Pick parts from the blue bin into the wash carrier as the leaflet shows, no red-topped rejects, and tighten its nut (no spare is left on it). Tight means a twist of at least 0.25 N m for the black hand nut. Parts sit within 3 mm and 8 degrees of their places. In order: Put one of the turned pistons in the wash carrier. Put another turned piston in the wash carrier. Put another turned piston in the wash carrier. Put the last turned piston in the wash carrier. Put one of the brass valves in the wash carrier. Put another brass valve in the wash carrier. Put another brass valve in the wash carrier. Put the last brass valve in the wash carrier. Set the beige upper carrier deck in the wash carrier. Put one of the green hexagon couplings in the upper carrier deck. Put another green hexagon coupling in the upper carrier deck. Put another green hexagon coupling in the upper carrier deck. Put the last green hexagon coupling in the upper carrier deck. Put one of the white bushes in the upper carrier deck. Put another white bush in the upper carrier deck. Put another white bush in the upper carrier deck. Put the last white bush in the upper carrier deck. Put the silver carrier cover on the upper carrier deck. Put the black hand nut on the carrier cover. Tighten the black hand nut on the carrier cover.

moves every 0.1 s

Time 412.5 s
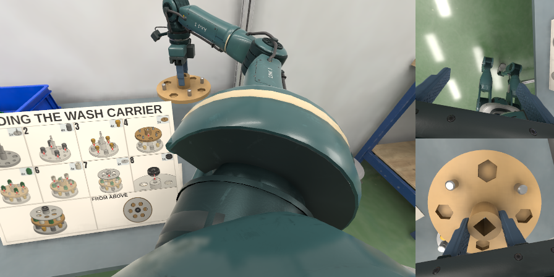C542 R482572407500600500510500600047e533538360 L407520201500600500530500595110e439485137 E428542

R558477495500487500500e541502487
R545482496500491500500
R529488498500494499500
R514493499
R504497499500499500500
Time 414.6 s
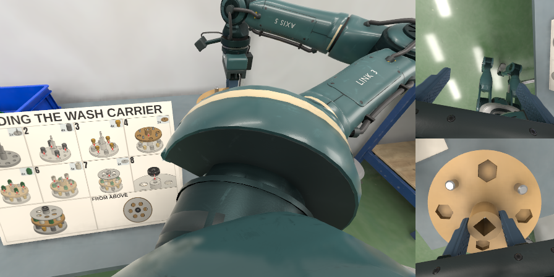C542 R518569369500600499497501600047e578525326 L407520201500600500530500595110e439485136 E428542

R500511500
R500512499
R500513499
R500512500
R500511500
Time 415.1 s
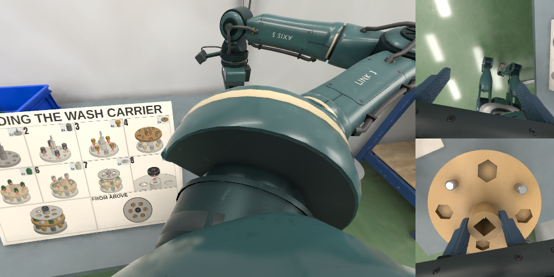C542 R518577369500600499497501600047e578526326 L407520201500600500530500595110e439485136 E428542

R500510499500499501500
R500506499
R500500499500500500500
hold
hold
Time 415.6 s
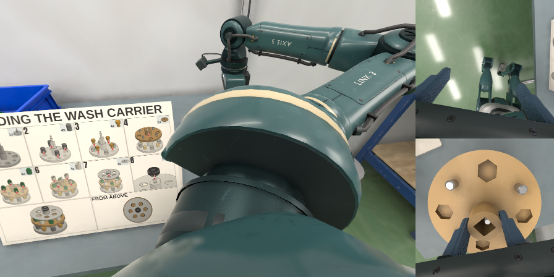C542 R518580369500600499496501600047e579527325 L407520201500600500530500595110e439485136 E428542

hold
hold
R498499502
R497500504
R498499504
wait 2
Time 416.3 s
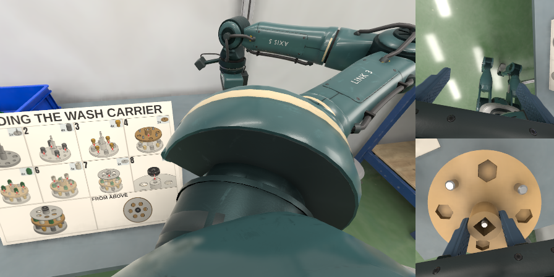C542 R517581371500600499496501600047e578527327 L407520201500600500530500595110e439485136 E428542

hold
R500502499
R500507499e501505500
R500511499
R499513500
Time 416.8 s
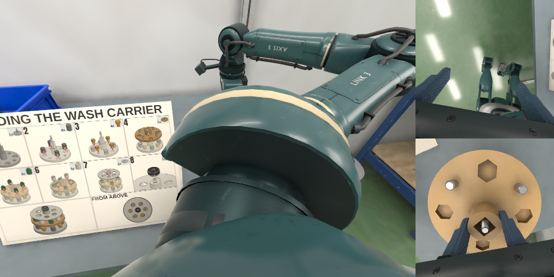C542 R517585371500600499497501600047e578528327 L407520201500600500530500595110e439485136 E428542

R499513499
R499513499
R499512499
R499511499
R499506499
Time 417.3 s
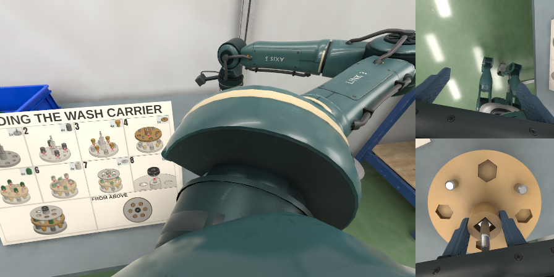C542 R517593371500600499497501600047e578528328 L407519201500600500530500595110e439485136 E428542

hold
hold
R499499499500500500513
hold
hold
hold
